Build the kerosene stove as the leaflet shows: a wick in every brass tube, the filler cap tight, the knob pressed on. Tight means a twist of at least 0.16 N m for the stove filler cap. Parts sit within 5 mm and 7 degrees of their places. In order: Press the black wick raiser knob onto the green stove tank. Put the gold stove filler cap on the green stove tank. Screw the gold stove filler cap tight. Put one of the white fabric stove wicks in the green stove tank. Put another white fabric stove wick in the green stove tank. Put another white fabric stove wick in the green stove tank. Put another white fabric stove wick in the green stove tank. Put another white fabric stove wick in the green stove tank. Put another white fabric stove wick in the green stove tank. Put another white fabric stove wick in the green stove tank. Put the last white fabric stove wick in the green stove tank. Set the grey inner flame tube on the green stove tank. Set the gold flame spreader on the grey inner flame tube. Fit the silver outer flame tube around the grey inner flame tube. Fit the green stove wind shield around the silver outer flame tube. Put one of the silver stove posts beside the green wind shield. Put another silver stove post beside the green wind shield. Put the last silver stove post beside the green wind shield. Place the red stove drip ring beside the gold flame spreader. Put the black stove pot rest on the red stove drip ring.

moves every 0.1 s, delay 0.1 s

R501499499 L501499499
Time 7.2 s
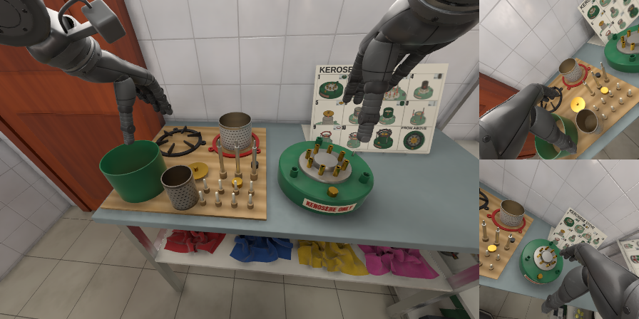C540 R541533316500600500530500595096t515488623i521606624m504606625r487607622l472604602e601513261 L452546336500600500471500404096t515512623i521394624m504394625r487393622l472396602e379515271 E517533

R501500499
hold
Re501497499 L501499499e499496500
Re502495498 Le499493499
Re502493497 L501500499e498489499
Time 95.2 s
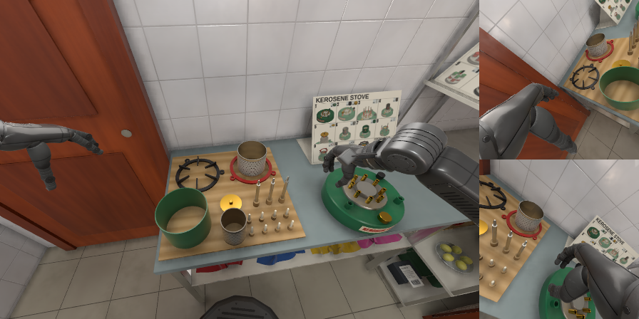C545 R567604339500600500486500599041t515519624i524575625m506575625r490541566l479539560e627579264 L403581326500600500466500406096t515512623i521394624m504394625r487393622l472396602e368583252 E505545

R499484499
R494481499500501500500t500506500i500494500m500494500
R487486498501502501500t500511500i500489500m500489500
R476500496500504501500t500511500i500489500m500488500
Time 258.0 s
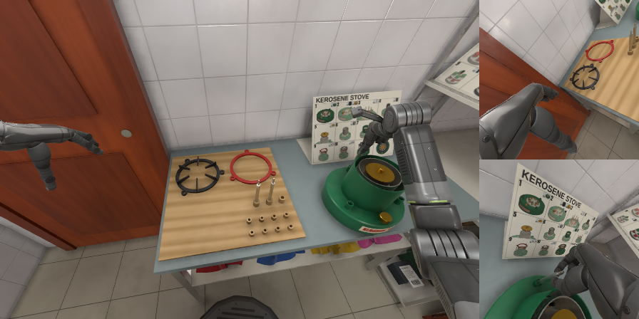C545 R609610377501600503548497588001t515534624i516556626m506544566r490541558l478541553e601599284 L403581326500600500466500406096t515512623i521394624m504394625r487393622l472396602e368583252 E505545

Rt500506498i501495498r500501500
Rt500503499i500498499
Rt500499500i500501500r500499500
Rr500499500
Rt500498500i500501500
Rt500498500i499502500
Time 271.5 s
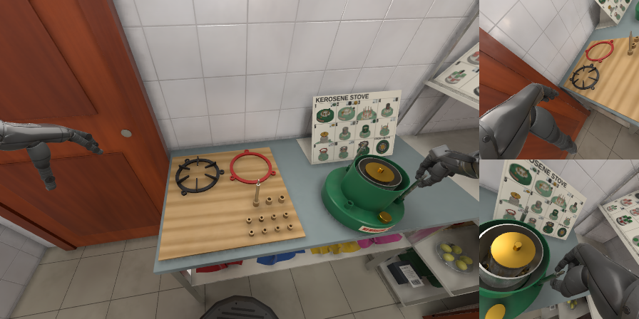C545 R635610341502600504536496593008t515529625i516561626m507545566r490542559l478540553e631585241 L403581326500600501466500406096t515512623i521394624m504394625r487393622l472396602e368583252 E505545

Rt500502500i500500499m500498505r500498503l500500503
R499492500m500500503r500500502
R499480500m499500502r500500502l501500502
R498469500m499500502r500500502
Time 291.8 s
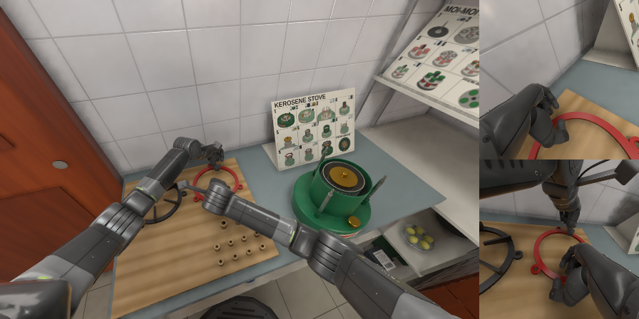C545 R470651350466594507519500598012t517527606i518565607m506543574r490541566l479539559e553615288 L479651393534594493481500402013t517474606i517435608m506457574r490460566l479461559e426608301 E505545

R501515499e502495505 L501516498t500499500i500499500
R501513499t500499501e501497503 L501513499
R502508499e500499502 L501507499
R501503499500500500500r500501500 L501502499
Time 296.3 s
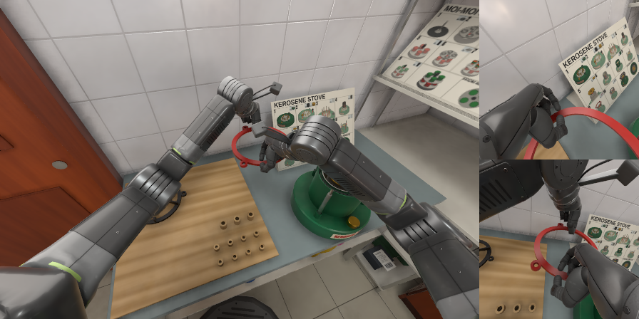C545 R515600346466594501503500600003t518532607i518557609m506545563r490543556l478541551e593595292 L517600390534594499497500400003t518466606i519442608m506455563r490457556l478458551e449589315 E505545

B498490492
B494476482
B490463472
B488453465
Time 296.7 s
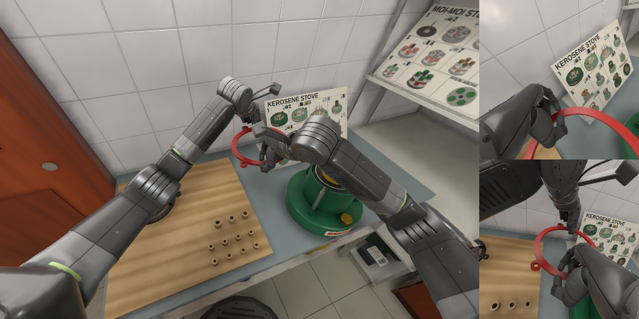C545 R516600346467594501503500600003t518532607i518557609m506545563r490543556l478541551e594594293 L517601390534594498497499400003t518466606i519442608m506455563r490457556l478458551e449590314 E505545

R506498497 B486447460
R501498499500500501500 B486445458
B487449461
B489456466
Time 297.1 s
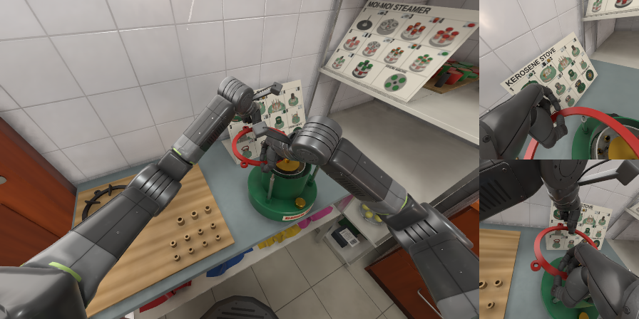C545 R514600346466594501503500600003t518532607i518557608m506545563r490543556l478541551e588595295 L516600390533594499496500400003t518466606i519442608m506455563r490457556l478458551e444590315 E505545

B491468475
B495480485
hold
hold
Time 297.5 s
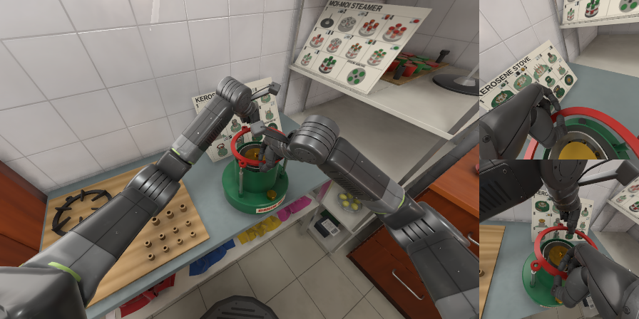C545 R513600347465594501503500600003t518532607i518557609m506545563r490543556l478541551e590595294 L515600390533594499497500400003t518466606i519442608m506455563r490457556l478458551e446590316 E505545

Li500508495
hold
hold
hold
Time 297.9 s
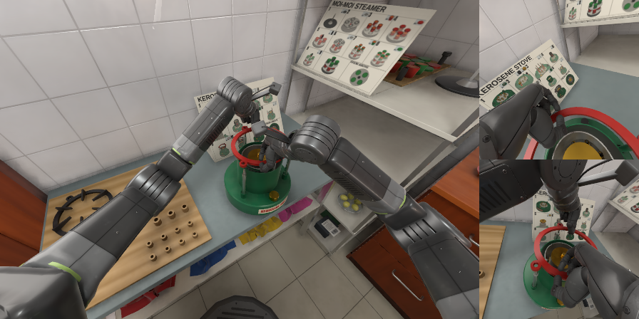C545 R515600346466594501503500600003t518532607i518557609m506545563r490543556l478541551e594595292 L517601390534594499497500400003t518466606i518442608m506455563r490457556l478458551e449590315 E505545

hold
hold
hold
R498499500
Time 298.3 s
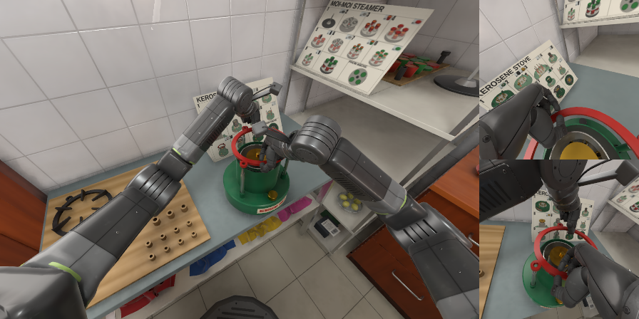C545 R515600346466594501503500600003t518532607i518557609m506545563r490543556l478541551e593595293 L516600390534594499496500400003t518466606i518442608m506455563r490457556l478458551e448590315 E505545

hold
R500499499
R500499499500500501500 L499499499500500501500
R499500499501500502500 L498500499501500502500
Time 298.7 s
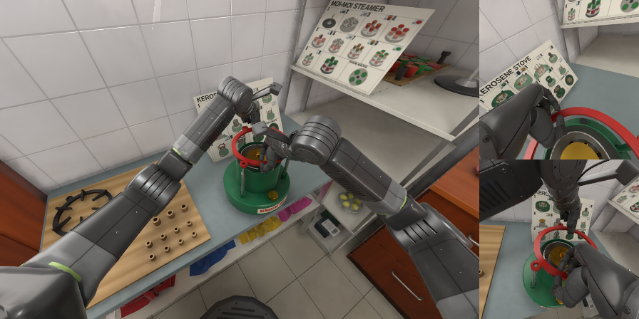C545 R515600346466594501503500600003t518532607i518557609m506545563r490543556l478541551e593595292 L517600390534594499496500400003t518466606i518442608m506455563r490457556l478458551e449590315 E505545

R498502499501499503500 L498500499501499503500
R498503499501499504500 L497501499501499504500t499498499i501507495
R499503499501499504500 L497501499501499504500t499499500i501505497
R499503499501499504500 L497502499501499504500i501504498m500501501r500500501l501500501
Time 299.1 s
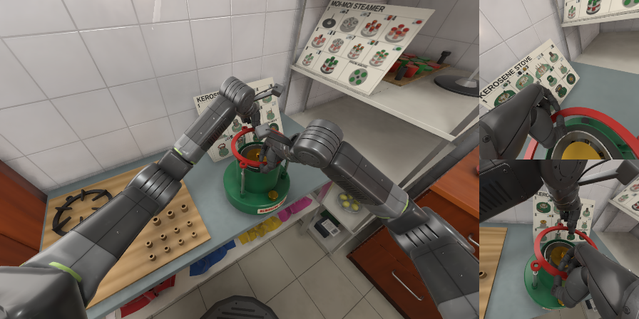C545 R514601346462592502502499600003t518532607i518557609m506545563r490543556l478541551e594596291 L516601390530596500497500400003t518467607i518442608m506455563r490457556l478458551e449589315 E505545

R499503499 L498502499m500501502r500501502l501501502
R499504500 L499503499t500499499m500501503r500501502
R499504500 L499504499r500501502
R499505499 L499505499
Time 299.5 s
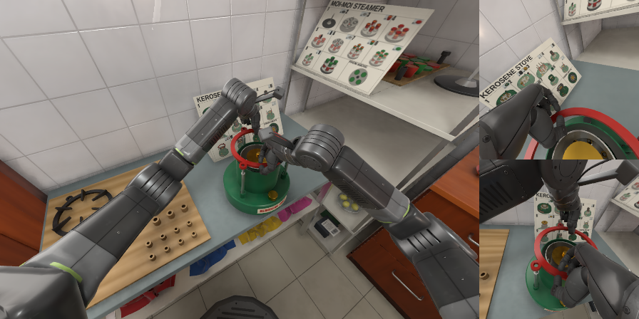C545 R514603346459591502501498600003t518532607i518557609m506545563r490543556l478541551e595598289 L515602390527596501498501400003t518467607i519442608m506456565r490458558l479459553e449589316 E505545

R499505499 L499505498t500498499
R499506499 L499505498t500498498i501505497r500500499
R499506499 L499505498t500499499i501503498
R500505499 L499506499t500498499i501504498
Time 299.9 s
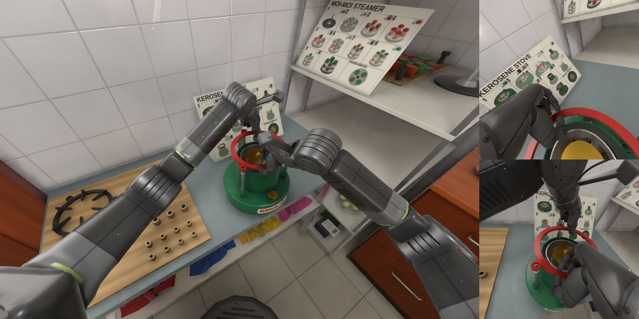C545 R514606346459591502501498600003t518532607i518557609m506545563r490543556l478541551e595599288 L515605390527596501498501400003t518467607i519442608m506456566r490458559l479459553e449590315 E505545

R500505499 L499506499t500497498i501505497m500499499
R499505499t499503497 L499505499m500499498r500499499l500499499
R499505499 L499505499t499499499i500503498m500500499
R499505499 L499505499m500500501r500500501l500500501
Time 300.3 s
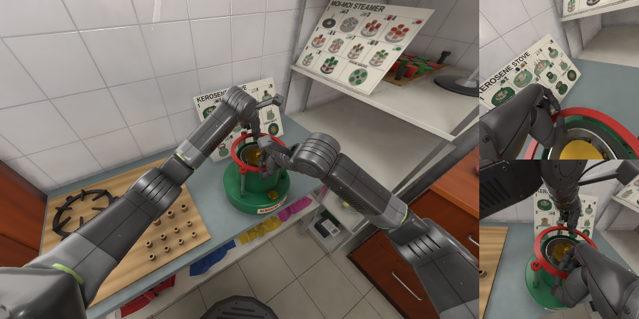C545 R514608346459591502501498600003t518532607i518557609m506545563r490543556l478541551e595600286 L515607390527596500498501400003t518467607i519442608m506455565r490458558l478459552e449592314 E505545

R499505499 L499505499
R499505499 L499505498
R499503499
hold
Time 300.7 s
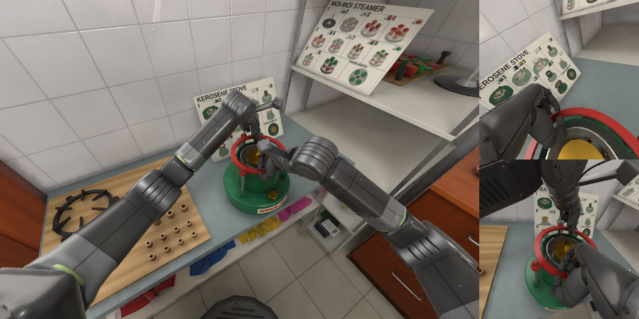C545 R514610346459591502501499600003t518532607i518557609m506545563r490543556l478541551e595601285 L515610390527596501498501400003t518467607i518442608m506455566r490458559l478459554e449593314 E505545

Ri501494497 L499500499i501504498m500501501
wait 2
Rt500502498i501497498 Li500502499
Rt500501500i500499500 Lt499500500i500501500
Rt500499500i500501500 Lt500501500i500499500
Rt500498500i500502500 Lt500502500i500498500
Rt500497500i500503500 Lt500503500i499497500
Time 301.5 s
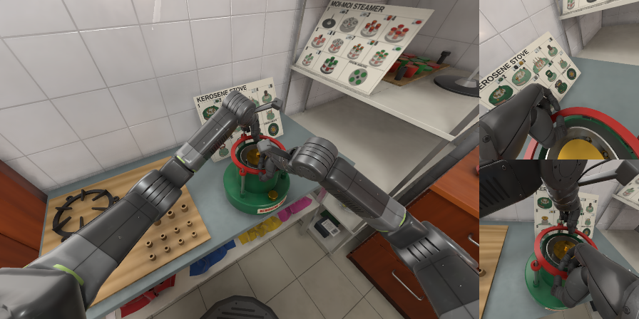C545 R514611347459591502501498600004t518532607i518558609m506545563r490543556l478541551e595602285 L515610391527596500498501400004t517467607i519441607m506456567r490458559l478459554e449593314 E505545

Rt500497500 Lt500503500i499497500
Rt500493501i499508499m500499504r500499502l500499502 Lt500505500i499494500m500500502r500500502l500500502
Rt499496500m500499506r500498506l500498505 Lt500503500m500500505l500501504
Rt499499500m500500507r500499504l500499504 Lm500500505
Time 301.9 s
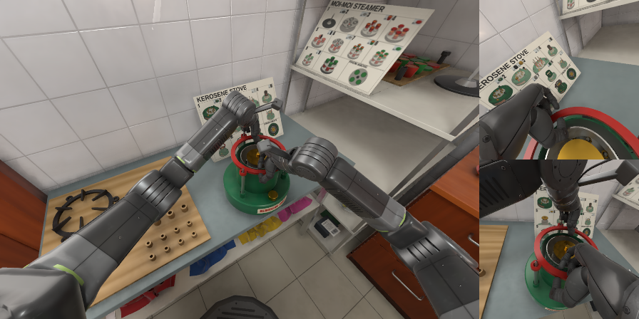C545 R514611347459591502501499600013t518526607i518564608m506544565r490543557l478541552e595602285 L515610390527596500498501400011t517472606i518436608m506456568r490458560l478459555e449593314 E505545

Rt500502499i500501500m500500506r500497504 Lm500500504r500500502l501501503
R500496499m500500505r500498504l501500502 L499495499m500500503l501501502
R500489499 L499488499r500500502
R500481499m500500502 L500481499r500500502l500500501
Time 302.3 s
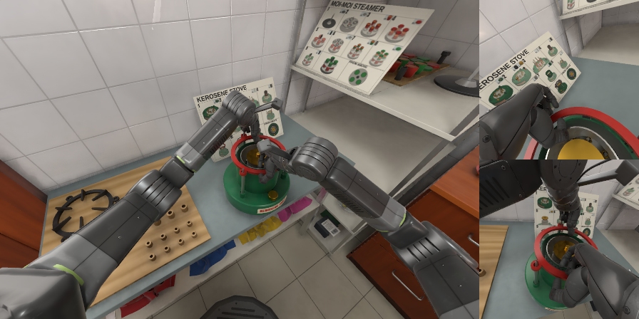C545 R514610346459591502501499600013t517527606i518567608m506543573r490540563l478540556e595602285 L515610390527596500498501400013t518473607i517434608m506457573r490458563l479461559e449593314 E505545

R499477499r500500502l500500502 L500478499l500500501
R500474503 L498477498
R502470510500498500500l500500502 L496477497r500501501
R505467523500496500500r500501501 L490482494501499499500
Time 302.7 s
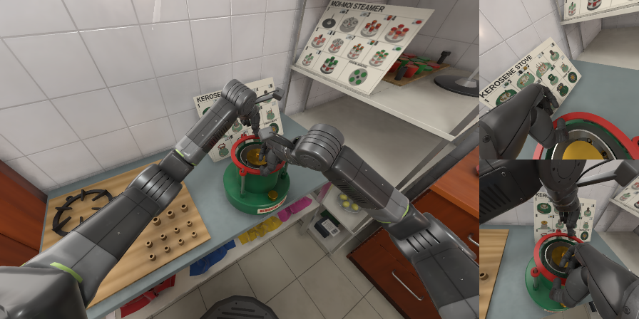C545 R514602347459591502501498600013t517527606i518567608m506543574r490540565l478540559e595598289 L515602390527596501498501400013t518473607i517434608m506457574r490458564l479461560e449590315 E505545

R509467539499492501500 L481492489501497498500r500501501
R511469550499490501500 L468505483500494496500r500501501e469520491
R512470555499489501500 L456513476499492494500e454527484
R512473551500490501500 L445518470499490492500e446532476
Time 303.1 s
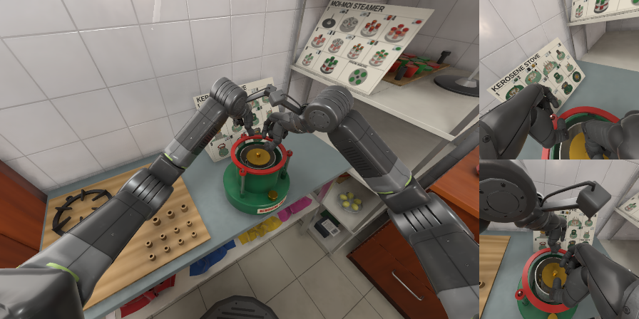C545 R517591360459591497493500600013t517527606i518567608m506543574r490540566l478540559e592590296 L509599387529596503502502400013t518473607i517434608m506457574r490460565l479461560e443592314 E505545

R509480541500492501500 L442519467500490492500
R507493529501494500500 L445524468500490492500
R504506517 L456529474500492494500
R503513508 L470538482499495496500
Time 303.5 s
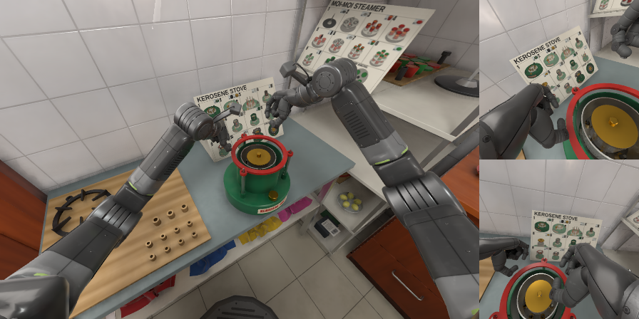C545 R521584376458591492481500598013t517527606i518567608m506543574r490540566l478540559e588581302 L490607376538592507515502401013t518473607i517434608m506457574r490460566l479461560e424605303 E505545

L485545490
R502504501 L494548495
L498541498500500500500
L499528499
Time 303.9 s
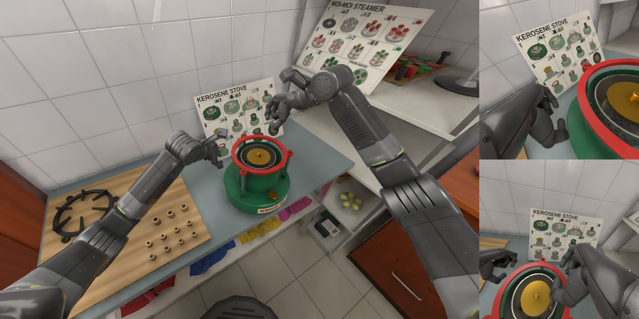C545 R522588379459591492480500598013t517527606i518567608m506543574r490540566l478540559e587582302 L482625371541591508519500402013t518473607i517434608m506457574r490460566l479461560e416613292 E505545

L500513499
L500503499
hold
hold
hold
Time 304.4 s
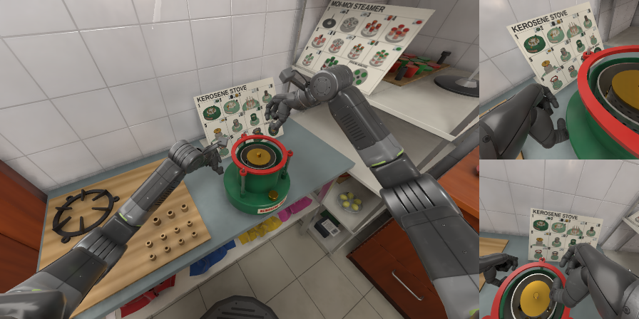C545 R522588379459591492480500598013t517527606i518567608m506543574r490540566l478540559e587582302 L481630371541591508519500402013t518473607i517434608m506457574r490460566l479461560e416616288 E505545

hold
B500501502
B502503509
B504506520
R498499499 B505509532
B507513542
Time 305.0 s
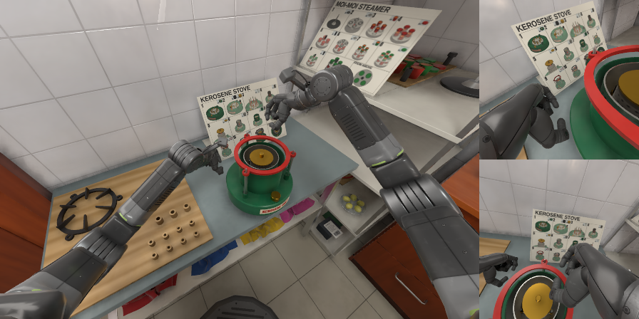C545 R522588379458591492481499598013t517527606i518567608m506543574r490540566l478540559e587582303 L481630372541591508519500402013t518473607i517434608m506457574r490460566l479461560e415616289 E505545

B509516552
B510519561
B511521569
R499498498500500500500 B512523575
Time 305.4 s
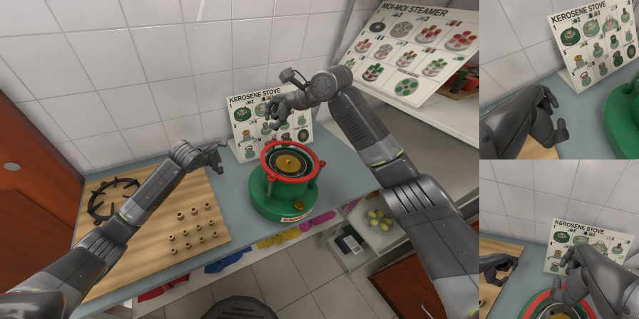C545 R522588379459591492480500598013t517527606i518567608m506543574r490540566l478540559e587582302 L481630372541591508519500402013t518473607i517434608m506457574r490460566l479461560e416616288 E505545

B512525580
B512526583
B513526583
B513526583
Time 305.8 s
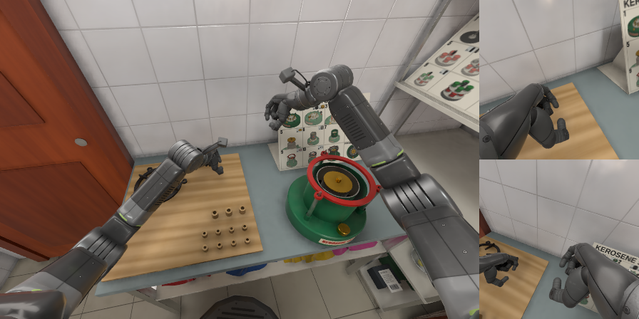C545 R522588378458591492480500598013t517527606i518567608m506543574r490540566l478540559e587582302 L481630371541591508519500402013t518473607i517434608m506457574r490460566l479461560e416616288 E505545

R500499499 B512525580
B512524577
B512522572
B510519564
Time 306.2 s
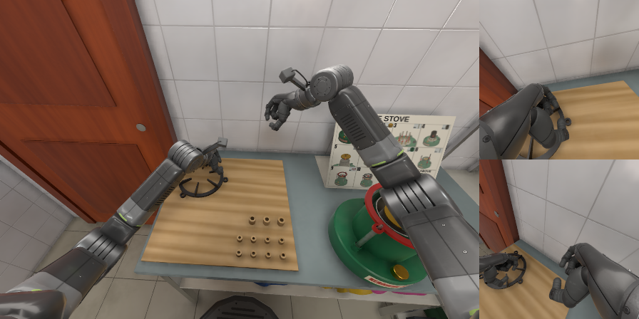C545 R522588378459591492480500598013t517527606i518567608m506543574r490540566l478540559e587582302 L481630371541591508519500402013t518473607i517434608m506457574r490460566l479461560e416616288 E505545

B509517557
B507514547
B506511537
B504508526
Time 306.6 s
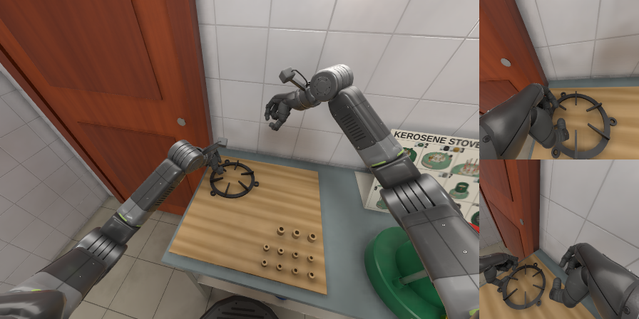C545 R522588378459591492480500598013t517527606i518567608m506543574r490540566l478540559e588582302 L482630371541591508519500402013t518473607i517434608m506457574r490460566l479461560e416616288 E505545

B503504514
hold
hold
hold
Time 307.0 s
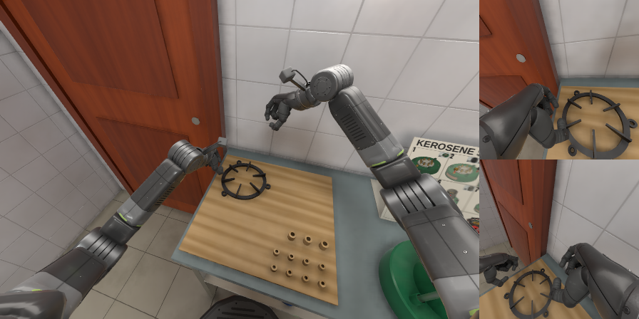C545 R522588378459591492480500598013t517527606i518567608m506543574r490540566l478540559e588582302 L482630371541591508519500402013t518473607i517434608m506457574r490460566l479461560e417616288 E505545

hold
hold
hold
R498511499 L502503499
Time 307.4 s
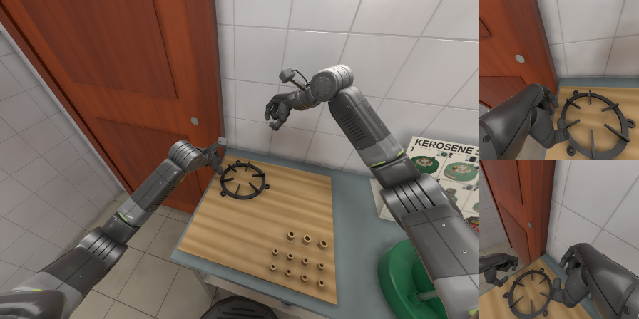C545 R522588379459591492480500598013t517527606i518567608m506543574r490540566l478540559e587582302 L481630371541591508519500402013t518473607i517434608m506457574r490460566l479461560e416616288 E505545

R498524499 L504507499
R497542499 L506511499
R496549499 L505511500
R497554499 L505512499
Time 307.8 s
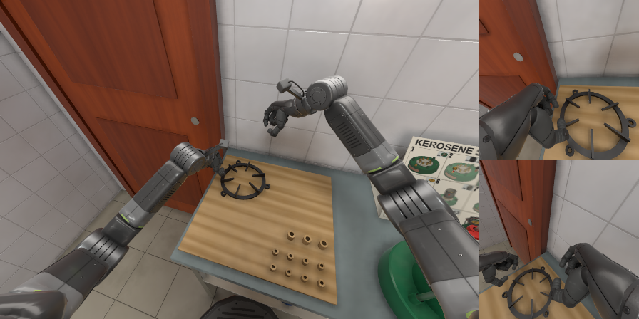C545 R521596379459591492480500598013t517527606i518567608m506543574r490540566l478540559e587586301 L482633372541591508519500402013t518473607i517434608m506457574r490460566l479461560e417617288 E505545

R497552499 L504514499
R499550499 L503516499
R499549498 L502517499
R501549499 L502516499
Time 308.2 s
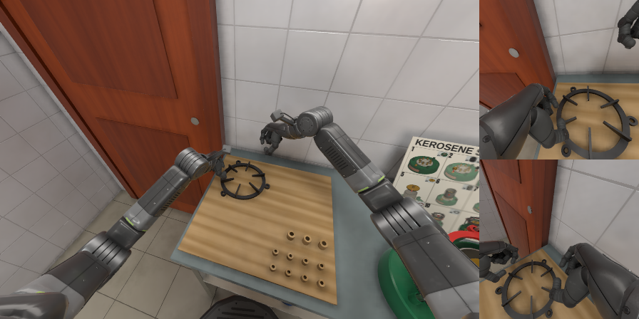C545 R520616379459591492480500598013t517527606i518567608m506543574r490540566l478540559e586596296 L484638372541591508519500402013t518473607i517434608m506457574r490460566l479461560e418618286 E505545

R500550499 L501516499
R500549499 L501513499
R500548498 L500511499
R500540499 L500510499
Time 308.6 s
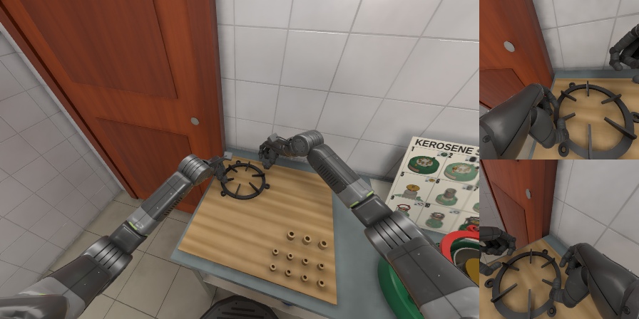C545 R520635379459591492480500598013t517527606i518567608m506543574r490540566l478540559e584603291 L484645372541591508519500402013t518473607i517434608m506457574r490460566l479461560e419620284 E505545

R500532499e495507496 L500509499
R500517499
L500502499
hold
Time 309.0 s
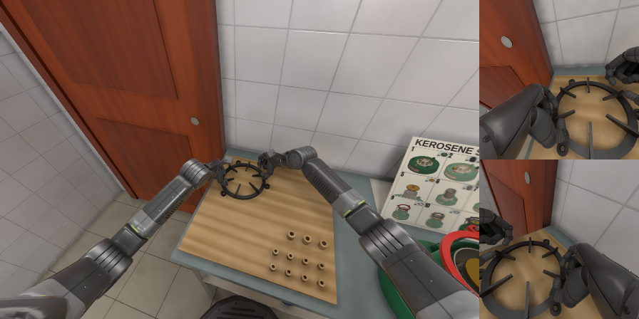C545 R520648379459591492480500598013t517527606i518567608m506543574r490540566l478540559e582607289 L485648372541591508519500402013t518473607i517434608m506457574r490460566l479461560e420621283 E505545

L500499499
hold
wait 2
R499499500
hold
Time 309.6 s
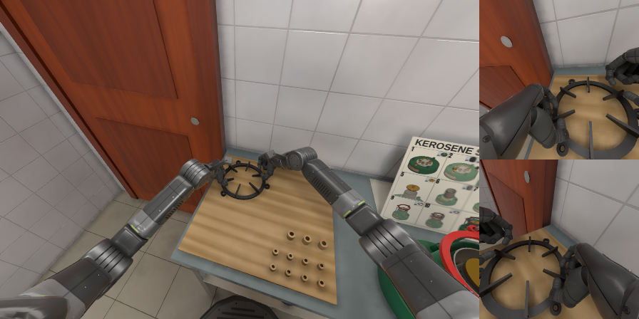C545 R520648379459591492480500598013t517527606i518567608m506543574r490540566l478540559e582607289 L484648372541591508519500402013t518473607i517434608m506457574r490460566l479461560e420621283 E505545

hold
hold
R500504499 L500505499
R500511499 L500512500
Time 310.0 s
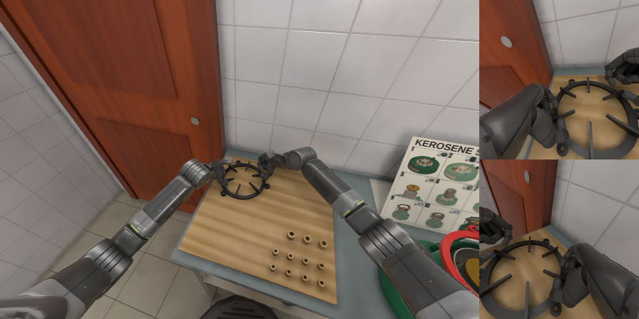C545 R520648379459591492480500598013t517527606i518567608m506543574r490540566l478540559e582607289 L485648372541591508519500402013t518473607i517434608m506457574r490460566l479461560e420621283 E505545

R500516498 L500517499
R500515498 L500515499500500499500
R500509499 L500510499
R500504499
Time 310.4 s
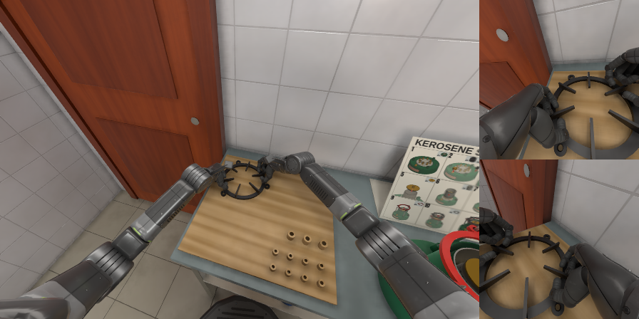C545 R520654379458591492480499598013t517527606i518567608m506543573r490540566l478540559e580608289 L485654372542590508519500402013t518473607i517434608m507457573r490460566l479461560e420622282 E505545

Rm500500502
Lm499500503
Rt500502500i500497500 Lt500497500i500503500
Rt500505500i500495500 Lt500495500i501505500m500500502
Ri500495500
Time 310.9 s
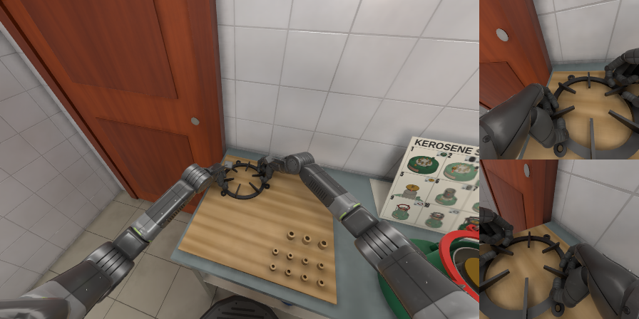C545 R520654380459591492480499598011t517528606i518565608m507543573r490540566l478540559e580608289 L485654373542590508519500402011t518472607i517435608m506457572r490460566l479461560e421622282 E505545

Ri501495500 Lt500497500i501505500
Ri501495500 Lt500498500i500505500
R501502498t500501500i501495500 Lt500498500i500505500
Rt500502500i500495500 Lt500498500i500505500
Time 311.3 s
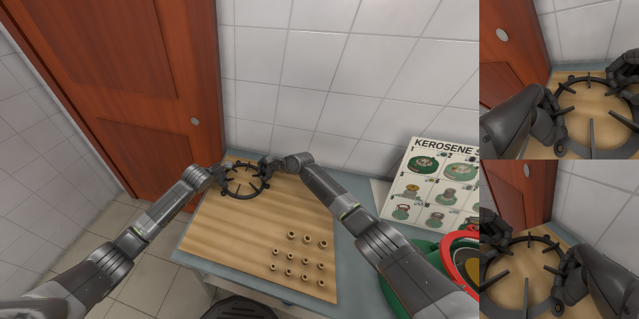C545 R520654380459591492480499598004t517532606i518560608m507543572r490540566l478540559e580608289 L485654373542590508519500402004t518468607i518441608m507457572r490460566l479461560e421622282 E505545

Rt500503500i500495500 Lt500497500i501505500
Rt500504500i500495500 Lt500497500i501505500
Rt500504500 Lt500497500
Rt500503500i500500499 Lt500499500i500500499
